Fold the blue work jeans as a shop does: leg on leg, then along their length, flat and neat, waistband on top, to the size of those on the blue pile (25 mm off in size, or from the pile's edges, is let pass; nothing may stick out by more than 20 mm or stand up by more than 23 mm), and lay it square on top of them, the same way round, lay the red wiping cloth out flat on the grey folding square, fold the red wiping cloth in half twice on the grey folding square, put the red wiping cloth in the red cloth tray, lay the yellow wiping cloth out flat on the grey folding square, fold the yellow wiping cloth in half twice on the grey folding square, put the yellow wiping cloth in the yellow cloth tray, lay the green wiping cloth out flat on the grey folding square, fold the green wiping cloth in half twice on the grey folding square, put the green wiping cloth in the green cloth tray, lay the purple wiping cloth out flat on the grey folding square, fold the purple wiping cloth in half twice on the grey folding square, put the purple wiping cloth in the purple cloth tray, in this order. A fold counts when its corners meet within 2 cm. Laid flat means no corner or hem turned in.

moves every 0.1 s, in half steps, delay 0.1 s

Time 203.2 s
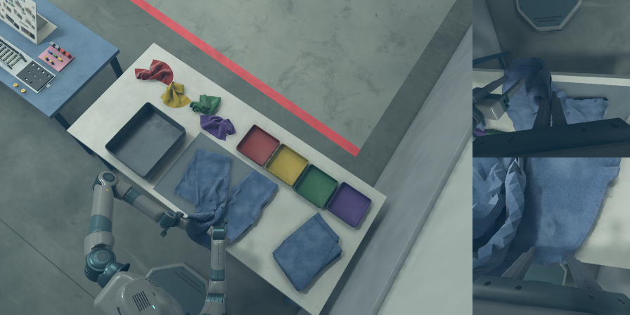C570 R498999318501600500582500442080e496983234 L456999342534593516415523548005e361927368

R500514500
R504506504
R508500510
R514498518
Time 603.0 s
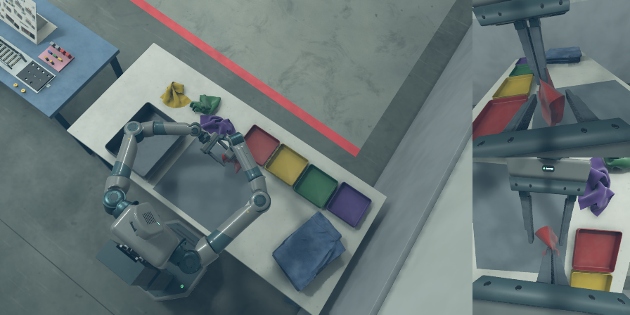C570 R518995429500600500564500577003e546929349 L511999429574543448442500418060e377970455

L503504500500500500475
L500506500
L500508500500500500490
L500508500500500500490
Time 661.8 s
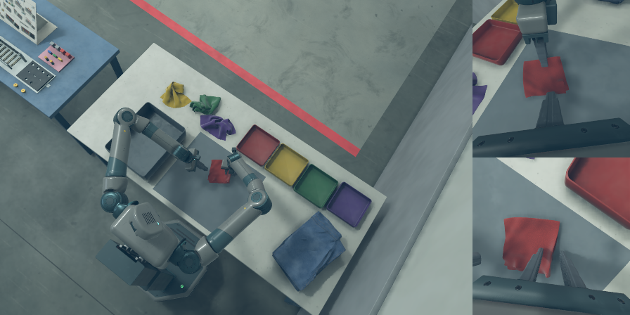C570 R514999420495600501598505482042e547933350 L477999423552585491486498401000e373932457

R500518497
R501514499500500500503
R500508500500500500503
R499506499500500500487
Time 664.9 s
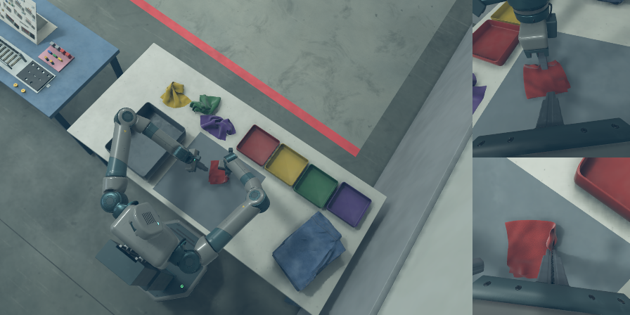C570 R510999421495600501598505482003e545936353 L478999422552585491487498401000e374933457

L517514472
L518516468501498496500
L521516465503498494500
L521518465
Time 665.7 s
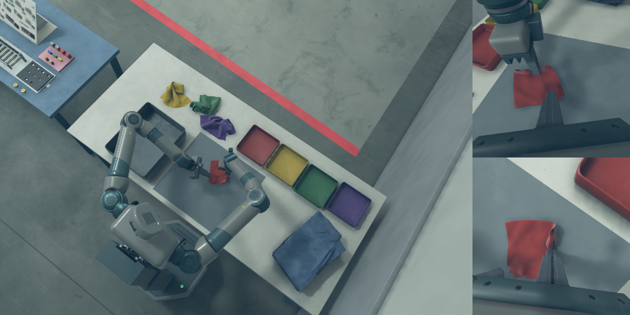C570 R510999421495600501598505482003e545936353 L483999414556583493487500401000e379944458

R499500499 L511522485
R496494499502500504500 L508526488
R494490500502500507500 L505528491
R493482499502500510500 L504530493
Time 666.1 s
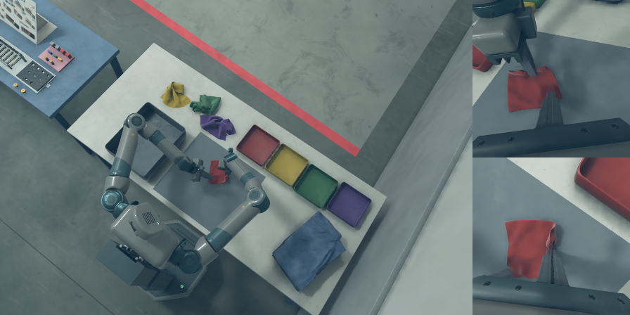C570 R510999421495600501598506482003e545936353 L485999411556582493487500401000e382949457

R491478498502500513500e511500488 L503528494
R490474499502500513500 L503520497
R490472499502500513500 L503512497
R490472499502500513500 L500506497
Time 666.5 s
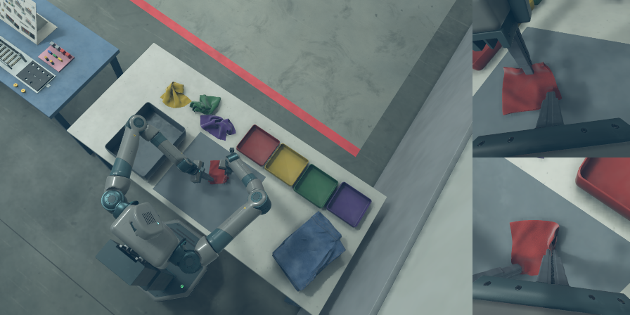C570 R508999421489599502598512482003e547936350 L486999410556582493487500401000e383953457

R491470498503500514500
R491472498503500514500
R493472499503500514500 L500506497500500500500
R493478499
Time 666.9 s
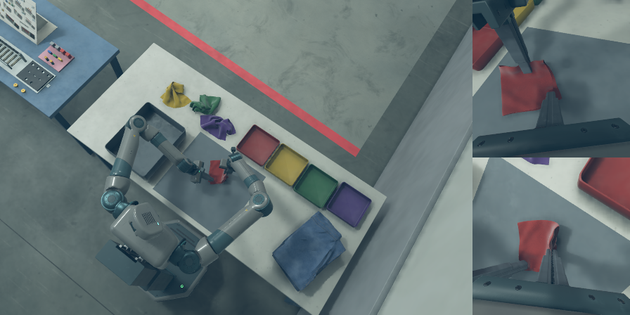C570 R507999421482598504597519482003e549936347 L486999410557582493487500401000e383953457

R494482500500500508500
R496490499500500506500
hold
hold
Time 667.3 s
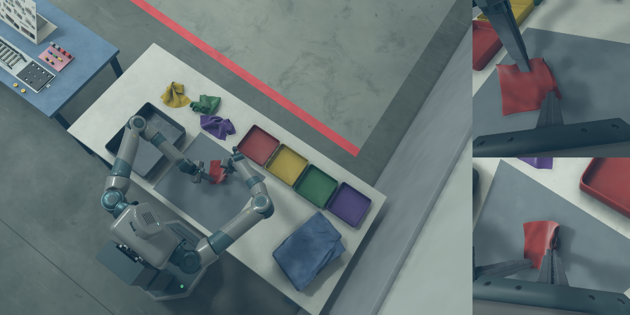C570 R506999421477597505596524482003e551936346 L486999410557582493487500401000e383953457

hold
R501500499
R503502497
R506506497
R510510495
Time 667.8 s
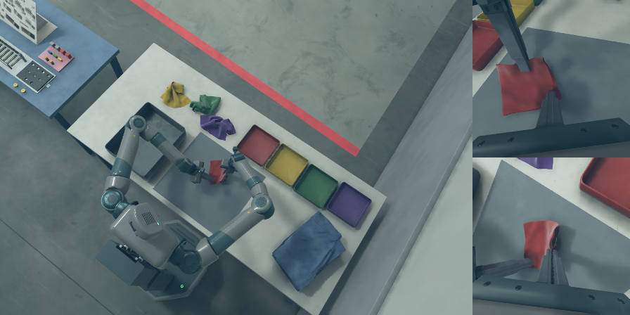C570 R506999421476597505595524482003e551937345 L486999410557582493487500401000e383954457

R511516497
R514520497
R515522498
R515522498
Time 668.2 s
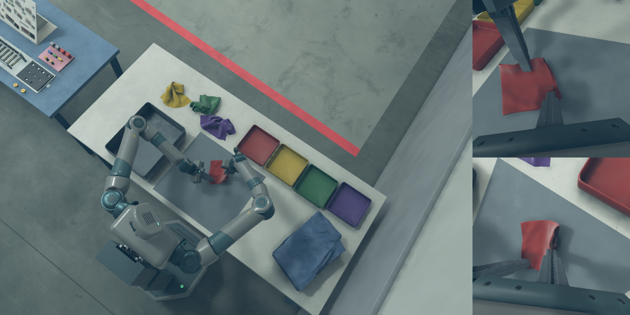C570 R508999421476597505595524482003e551938345 L486999410557582493487500401000e383954457

R514520497
R510520495 L499504499
R507518495 L496494499
R506518497 L493482502e499476501
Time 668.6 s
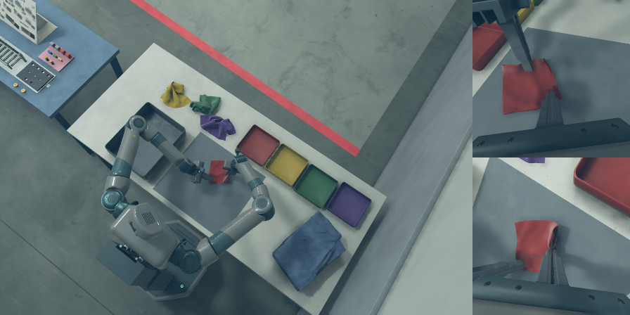C570 R510999420476597505595524482003e552941344 L486999410557582493487500401000e383954457

R506514497 L492468506
R504512496 L492458509
L496464516
R500504497 L505474527499500499500
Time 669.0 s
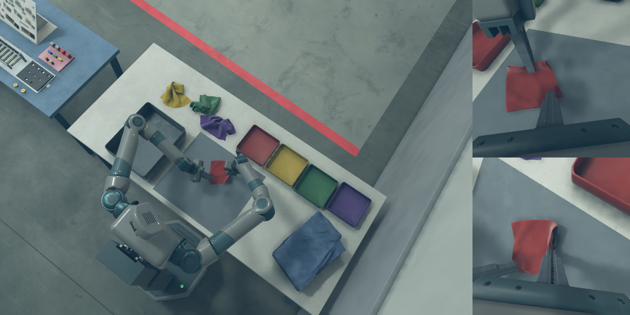C570 R511999420476597505595524482003e552943344 L485999411557582493487500401000e382950457

L520486546496500499500
L533490565494502497500
L547492579491502498500e529444494
L555490588490502496500e536448493
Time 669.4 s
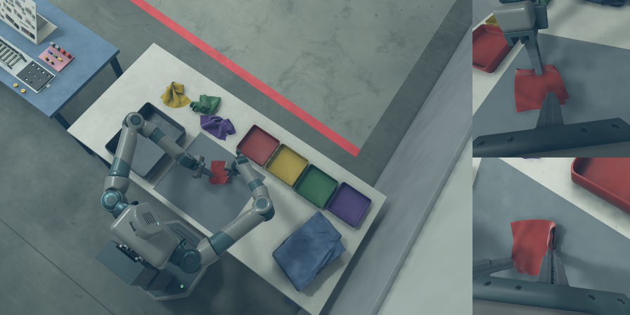C570 R511999420476597505595524482003e552943344 L487999417557582491487499401000e381944458

L561490591491502495500e539468493
L559490589491502495500
L550490573
L536492555
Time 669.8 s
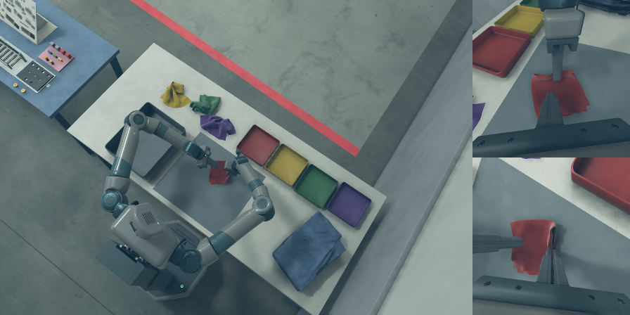C570 R511999420476597505595524482003e552943344 L496999431558580486485493401000e386938457

L521494530497500497500
hold
hold
hold
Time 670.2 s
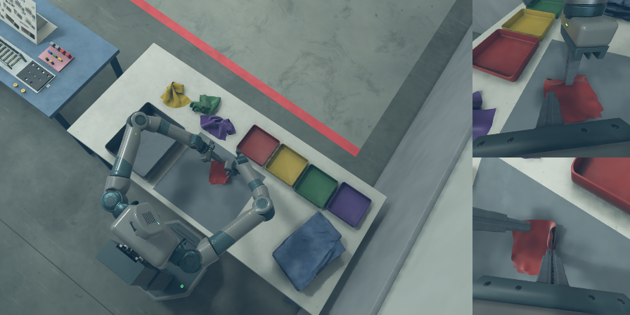C570 R511999420476597505595524482003e552943344 L501999438559579484485491402000e387940456

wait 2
L500500497
L503502497500500497500
L506502497498500493500
R499500499501500501500 L510504495497500492500
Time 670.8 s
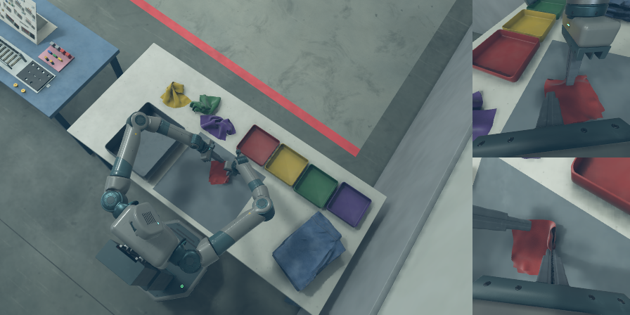C570 R511999420476597505595524482003e552943344 L502999438560578484484491402000e387940456

R500500500500500503500 L511506494495500487500
L515506492494502486500
R500500500500500503500 L515510492495502485500
R497500500502500504500 L517512494495502485500
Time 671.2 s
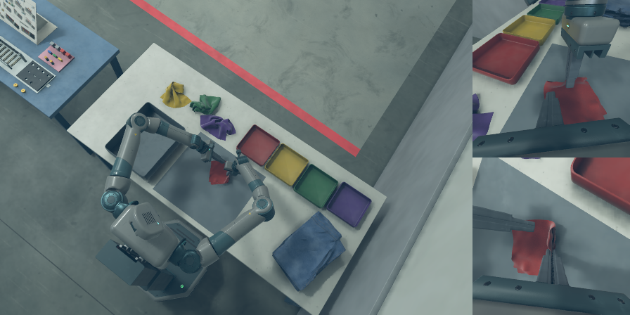C570 R511999420475597505595525482003e552944344 L503999438564574481483490402000e386945457

L515512492494500486500
L515512492495500487500
R500498497 L512512492495500490500
R501498496501500501515 L511512494
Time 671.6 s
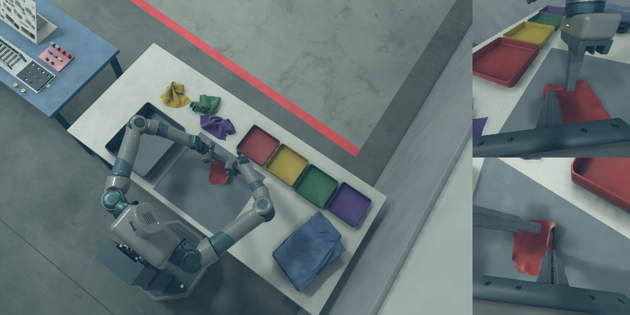C570 R511999421473596505595527482003e553945343 L506999437569569479482488402000e384953457

R500498494500500500504 L510516495
L511518494
R500500494500500500500 L511520494
R500500494500500500503e497498503 L508516494
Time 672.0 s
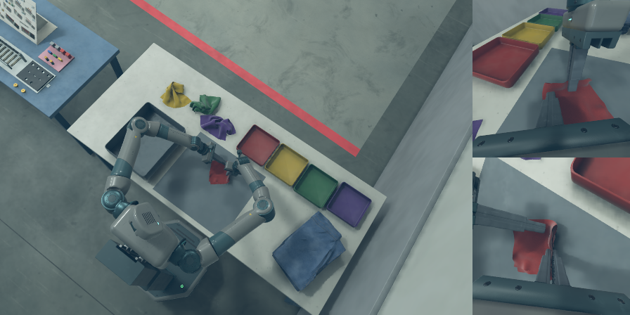C570 R511999420473596505595527482005e553945343 L508999436571567478482487403000e384957456

R498500493 L504512496
R497500492
R497498489
R498500485
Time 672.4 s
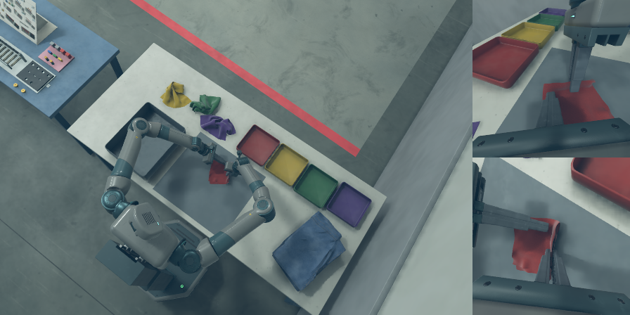C570 R511999419473596505595527482007e553944343 L509999436571567478482487402000e385959456

R499498480
R497498476
R496498475
R496498475
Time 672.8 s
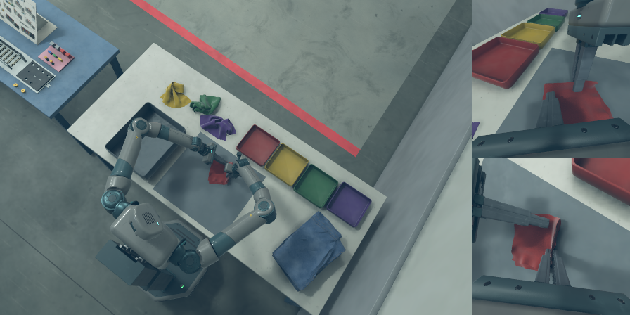C570 R511999417473596506595527482007e554943341 L509999436571567478482487403000e385959456

R496498475
R497498476
R497498476
R498498479
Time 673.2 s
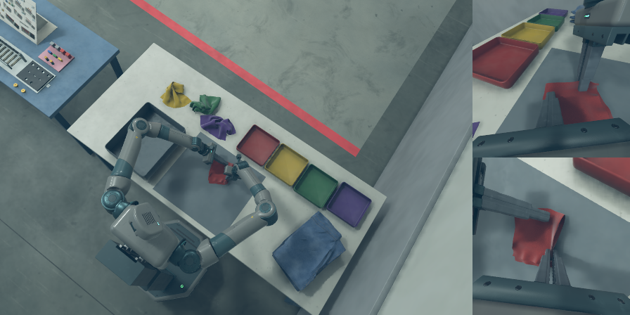C570 R510999413473596505595527482007e556942338 L509999436571567478482487403000e385959456

R499498483
R498498487
hold
hold
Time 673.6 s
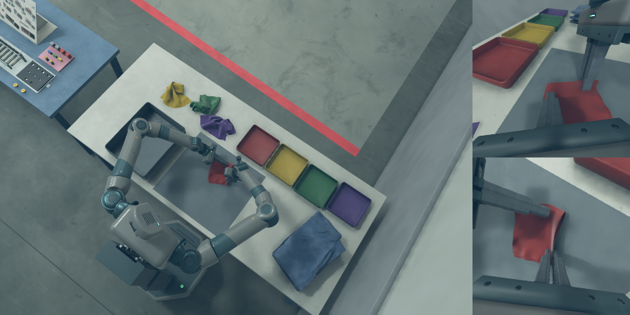C570 R510999411473596506595527482007e557942337 L509999436571567478482487403000e385959456

hold
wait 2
R498500496
R498500493
R498500487
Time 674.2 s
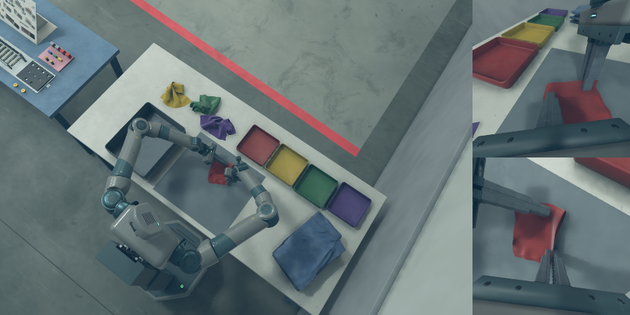C570 R510999410473596505595527482007e557942336 L509999436571567478482487403000e385959456

R498498485500500500497
R495498485
R495498487
R497500489
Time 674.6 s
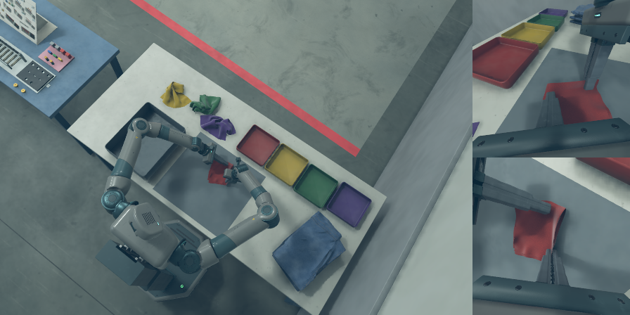C570 R509999409473596506594528482003e558942335 L509999436571567478482487403000e385959456

R499500489
hold
R501500490499500501490
R502500491500500506500
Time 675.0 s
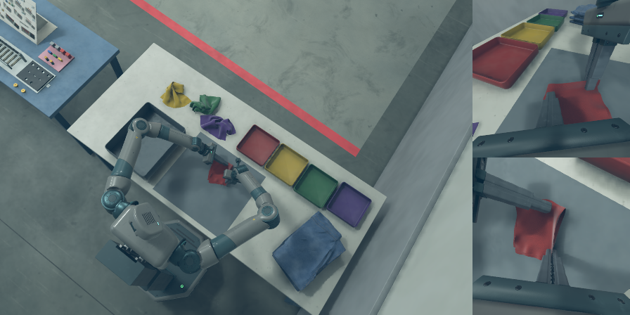C570 R509999408473596506594528482003e558941334 L509999436571567478481487403000e385959456

R504498493501500511500e509516484
R507498493502500518500 Le504502498
R508498494504500525500
R508498494504500531500
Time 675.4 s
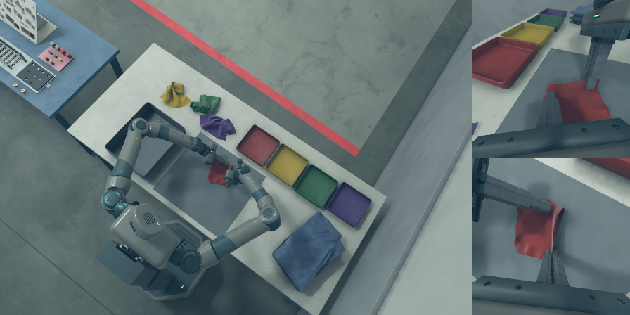C570 R510999407467594507593534483003e560943332 L509999436571567477481487403000e385960456

R508500494504500537500
R508498494506500538500
R508496494506498538500
R508496494506500535500
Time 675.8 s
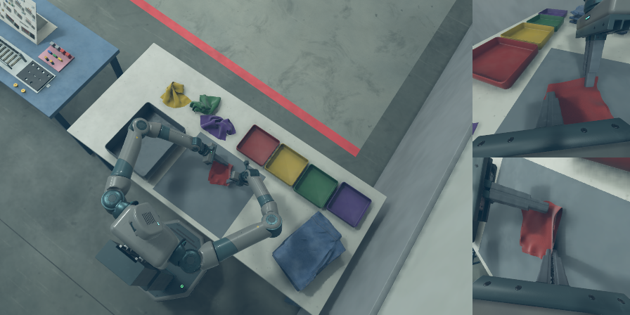C570 R511999407451586510585550484003e563951326 L509999436571567477481487403000e385959456

R507496495506500532500
R507496495504500525500
R504498496502498518500
R503498494501498511500
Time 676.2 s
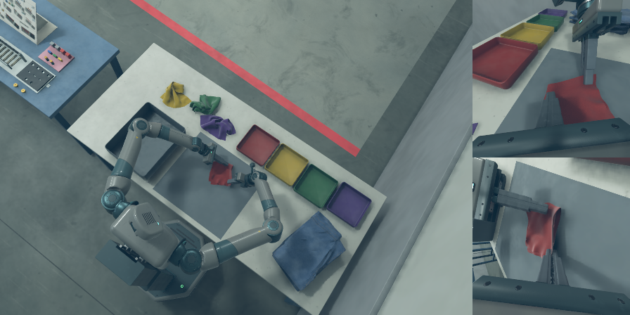C570 R512999407437577513576564486003e564960320 L509999436571567477481487403000e385959456

hold
hold
R500500494499500501500
hold
hold
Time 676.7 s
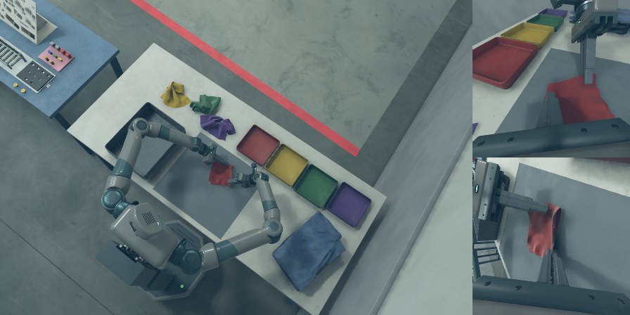C570 R512999407434574513573567487003e564962319 L509999436571567477481487403000e385959456

R498498496500500500514
R498498496500500500504
R498498496500500500505
hold
R498496496497498500507
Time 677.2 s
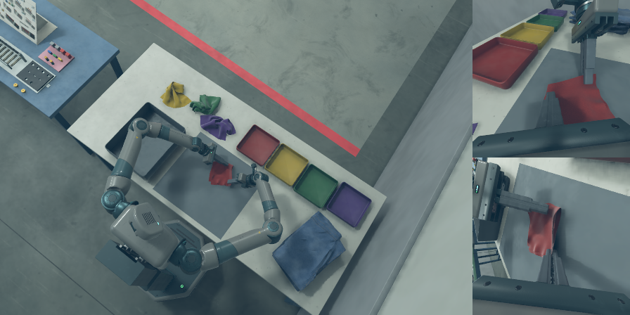C570 R512999407434574514573567486003e564962319 L509999436571567477481487403000e385959456

hold
R504502496499500499496
R499498499500500500500
R499496499500500500503
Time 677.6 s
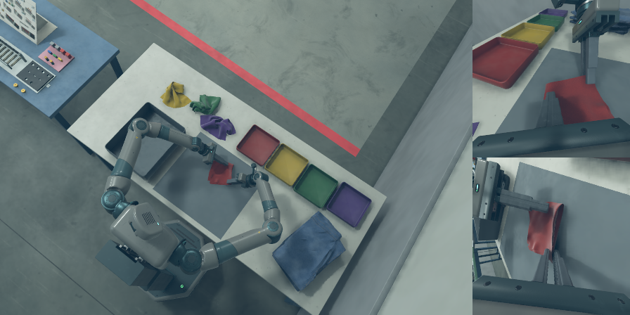C570 R512999407434574512573567486012e564962319 L509999436571567478482487403000e385959456

R497496500
R501498499 L496502499
R504498498 L494496500
R511496497500500497500 L492486500
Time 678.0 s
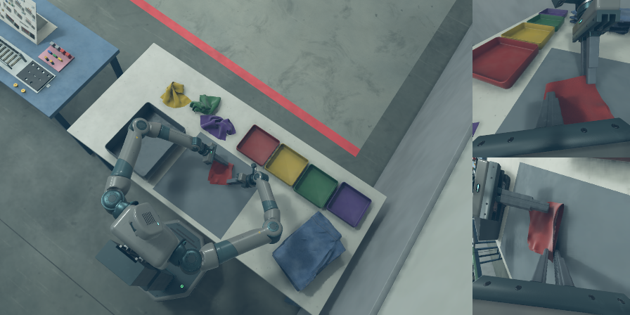C570 R512999407434574512573567486015e564962319 L509999436571567478482487403000e385959456

R521496495 L486470501502500504500
R525496493500500494500 L482460499503500506500
R524496495500500494500 L479460500503500506500
R518496495498500493500 L473470497503500506500
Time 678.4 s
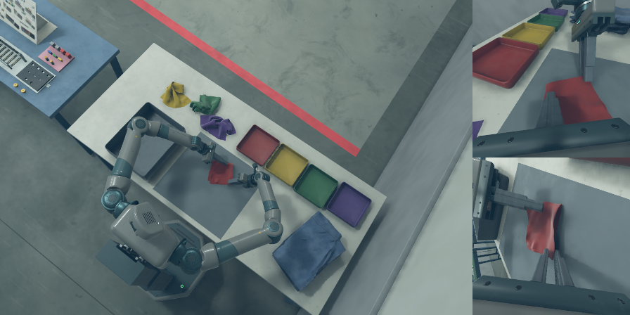C570 R515999406435575512574566486015e565962319 L508999437570568478482487402000e384955457

R514496497498500493500 L464482495505500507500e492458503
R510494498498500493500 L453488489505498507500
R510492498500500494500 L441492481505498507500e472466504
R508490497500500494500e500484506 L429494473505498507500e455480505
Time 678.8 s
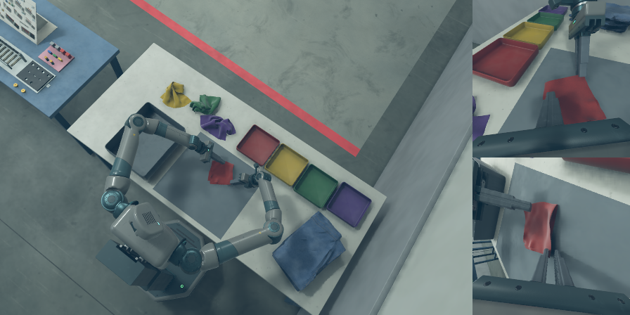C570 R517999406438577512576563486015e565960318 L503999436568571480483489402000e383948457

R506488497500500494500 L424494471506498508500
R504486498500500494500 L424494471506498508500
R503484497498500493500 L425496469506500508500
R504486496498500493500 L432498471505500507500
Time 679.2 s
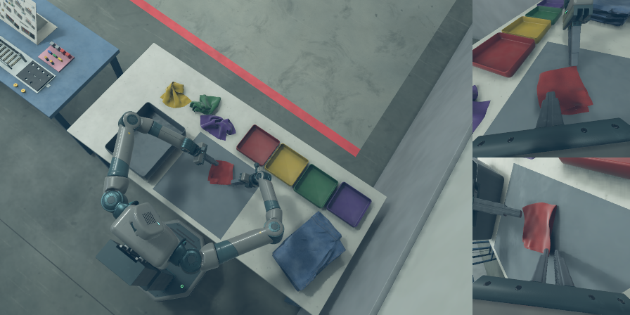C570 R519999406440579512578561485015e565957318 L492999433565574483484491402000e375944458

R504486496498500493500 L442498474503500506500
R503486497500498492505 L457498479
R501486499501496490500 L471498487503500503500
R496486496504492490500 L484498491
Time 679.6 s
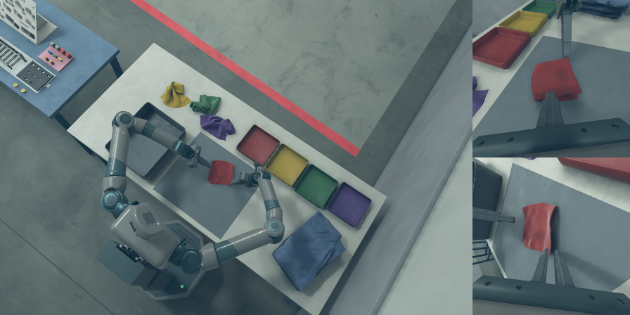C570 R520999405443581511580558485020e566954318 L482999429563576485485493401000e366945458

R487486494509488490500
R480484490514480488500
R471484487518474486500
R464486486519470485504
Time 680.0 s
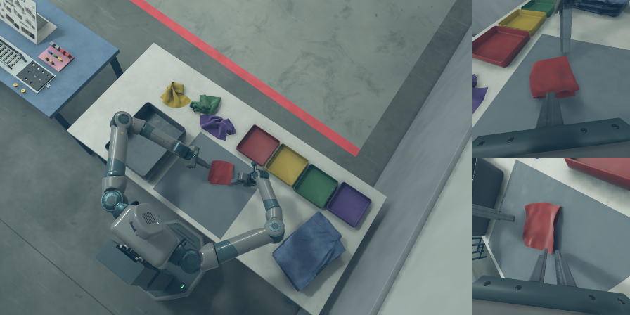C570 R518999405447584511584554492020e566952318 L481999429562577486485494401000e365945458

R457486485522466482500
R453486484523462481500e499474507
R447486481525460479500
R444486481525460479500
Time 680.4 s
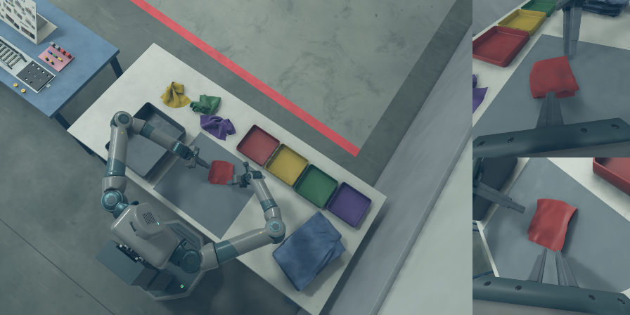C570 R512999403453588512588546512024e566948318 L481999429562577486485494401000e365945458

R443484483526460480500
R444486481526462480504
R448486483523464481500
R453486484522466482500
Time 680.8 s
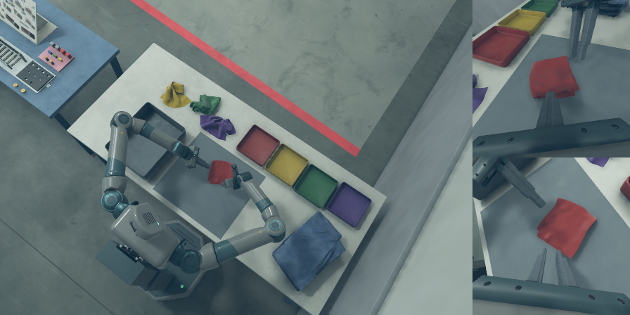C570 R504999401461591514587532537028e566944319 L481999429562577486485494401000e365945458

R458486486519470485500
R467488489515476489500
R476492491511484491500
R484496494507490495500
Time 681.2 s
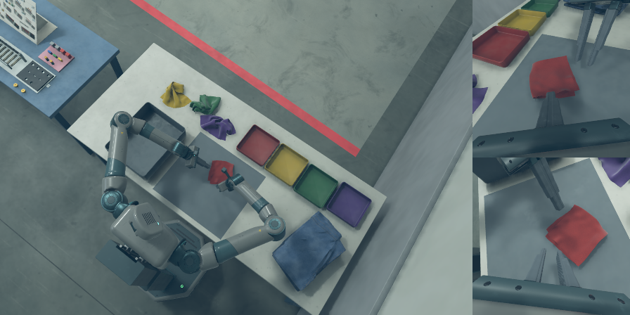C570 R497999399466592518582519554028e565941320 L481999429562577486485494401000e365945458

hold
hold
hold
hold
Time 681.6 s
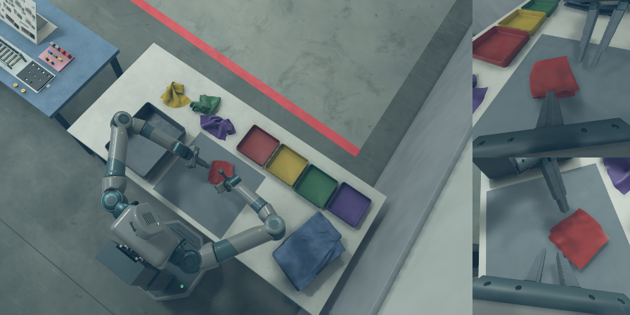C570 R496999398467592520580516558028e565941320 L481999429562577486485494401000e365945458

R497498497499502499496
R496500499496506496493e492488517 L498500496500498497500
R494502500493514493500 L500502492500498494500
R492502500490520491497 L499502489501498490500
R489502501487528488500 L499502486502496489500
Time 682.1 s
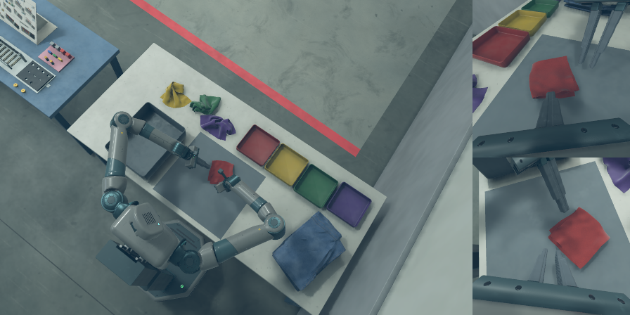C570 R495999398469593519582516555021e564939322 L481999428563576486485494401000e364947458

R487504499482532487496 L499504486502496486500
R486506498479538484500 L499504483502494483500
R484508499478540483496 L499506483502494483500
R484510499476544481500 L499506483503494481500
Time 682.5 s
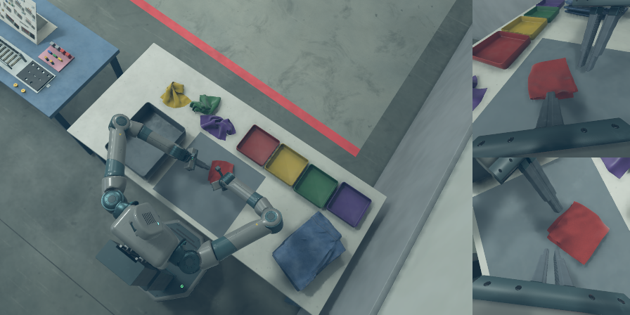C570 R494999398478596515590515540014e561936329 L481999426568572488487496401000e360955458

R483510501476544481500 L501506482503494481500
R484510499476542481500e447480576 L501506482503494481500
R484510499478540483497 L501506482502494483500
R486512501482536484500 L501506482502496483500
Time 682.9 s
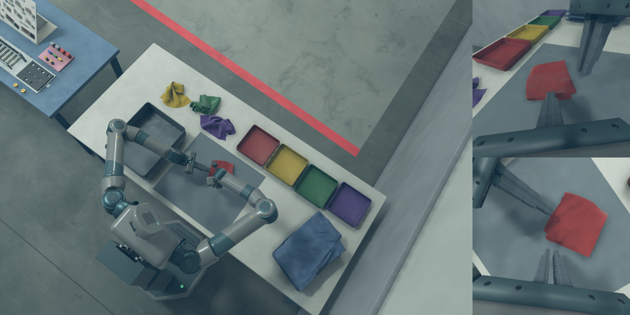C570 R491999398490599506598509516010e554933340 L481999424575565491490498401000e354966456

R484514499484530485495 L501508482502496486500
R486514501488524489500 L501508484502496489500
R487514502491516492500 L502510486
R492516500496510496500 L502512489500498494500
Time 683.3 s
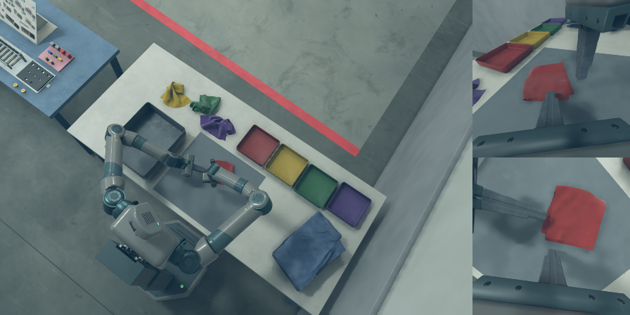C570 R489999399498600497600502498000e547931350 L481999421580559493492500400000e350976453

R494522500 L504514490
R494528500 L505516491
R493534502 L505516491
R493534502 L504516493
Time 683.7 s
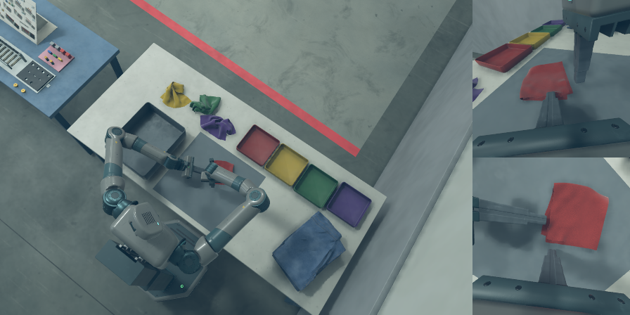C570 R487999399500600495600500494000e544933353 L481999420582557494493500400000e349980451

R494530500 L503514494
R497522500 L504508496
R497516500
R499510501
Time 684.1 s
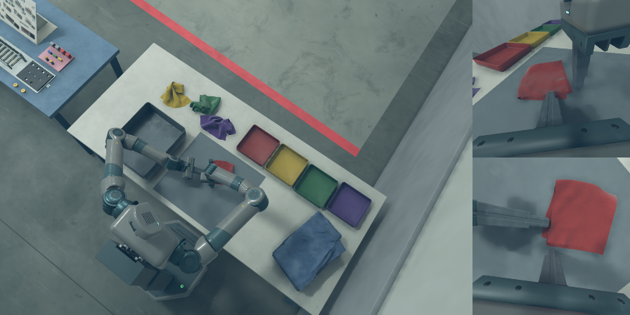C570 R487999400500600495600500494000e543937354 L482999419582557494493500400000e349982450

R500506503
R499502504
R498500509
R496500513
